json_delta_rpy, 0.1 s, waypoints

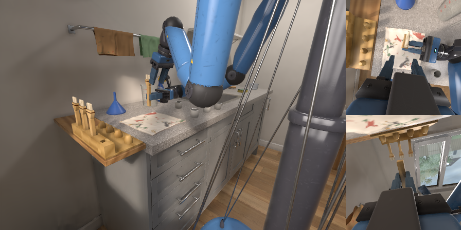R 500 70 1040, -1 100 -1, -100 -1 0, 15. L 443 75 1122, 42 0 -91, 1 -100 1, 48. Base. Camera -110 573 1199, 64 -70 -31, -74 -68 1

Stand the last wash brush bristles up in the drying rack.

{"right": {"position": {"x": 0.2, "y": -0.2, "z": -0.1}, "rotation": {"roll": 0.0, "pitch": -0.1, "yaw": 0.1}, "grip": 0.00}, "left": {"position": {"x": 10.4, "y": -1.0, "z": -2.6}, "rotation": {"roll": 0.5, "pitch": 0.3, "yaw": 0.0}}, "base": {"forward": 0.0, "left": 0.3, "turn_left": 0.0}}
